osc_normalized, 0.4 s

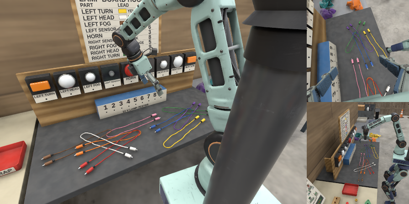R 493 47 221, 8 -43 -90, -98 -18 0, 138. Base. Camera -158 268 558, 81 -28 -52, -33 -94 -1

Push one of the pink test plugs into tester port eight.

[0.039, 0.005, -0.114, 0.000, 0.000, 0.000, -0.43, 0.000, 0.000, 0.000]
